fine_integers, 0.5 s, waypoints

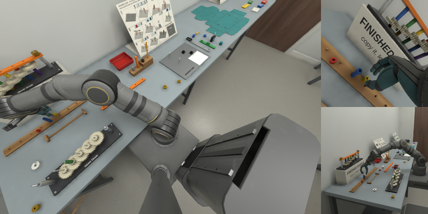R 540 347 53, 0 0 -100, 100 1 0, 24, tips 13 21 105, 20 57 105, 6 58 106. Base. Camera -17 114 550, 31 -32 -90, -72 -69 0
53962,34681,5326,22102,22256,-6,2428,1281,2070,10459,1973,5742,10495,590,5775,10555,0,0,0

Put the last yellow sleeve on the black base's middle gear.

53817,34542,2926,22100,22255,-9,2547,1265,2082,10458,1972,5755,10498,588,5780,10552,88,-21,0
